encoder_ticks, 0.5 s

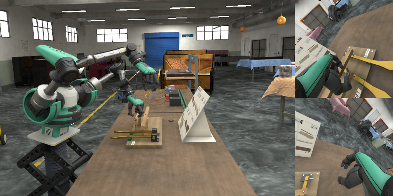R joints 145 13 -112 63 101 -82 58, 628 -63 1179, -1 0 -100, 97 -24 -1, 31, tips 15 24 125, 24 69 125, 7 70 125, -10 40 66, -22 39 60. L joints 144 50 -122 124 83 -54 58, 486 96 978, 0 -1 -100, -94 35 0, 16, tips 21 -26 107, 17 -69 108, 6 -43 67, -10 -42 59, -22 -41 53. Torso joints 185. Base. Camera 1030 -1336 1376, -31 93 -18, 95 31 -2
3701,2200,774,2760,3194,1113,2708,31,15,24,125,24,69,125,7,70,125,-10,40,66,-22,39,60,3692,2615,662,3465,2988,1432,2703,16,21,-26,107,17,-69,108,6,-43,67,-10,-42,59,-22,-41,53,185,0,0,2048

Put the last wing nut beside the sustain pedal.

3700,2201,773,2762,3194,1114,2710,31,15,24,125,24,69,125,7,70,125,-10,40,65,-21,39,60,3696,2734,682,3422,3022,1362,2590,19,17,-23,106,17,-71,107,6,-43,73,-10,-41,64,-22,-40,57,186,0,0,2048
